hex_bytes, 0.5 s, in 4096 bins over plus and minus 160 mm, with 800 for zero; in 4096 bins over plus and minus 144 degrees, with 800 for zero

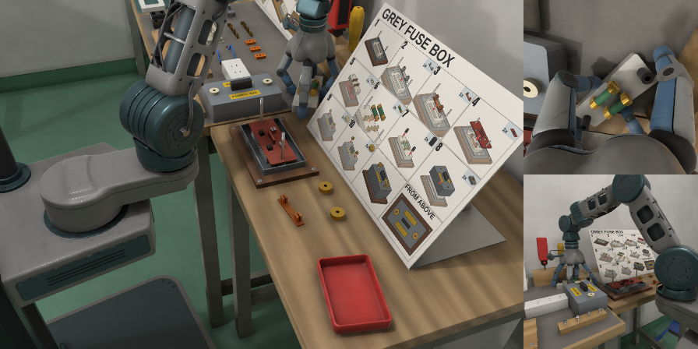R 110 615 1021, 0 100 0, 98 0 -20, 50, tips 0 -34 156, 97 0 156, 0 35 157, -97 0 156. Base. Camera 633, 0 65 76, 100 0 0

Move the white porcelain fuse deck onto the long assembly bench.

7FD8007D98008008009328006AE85A8B280079A8009C988F74A800793800800800
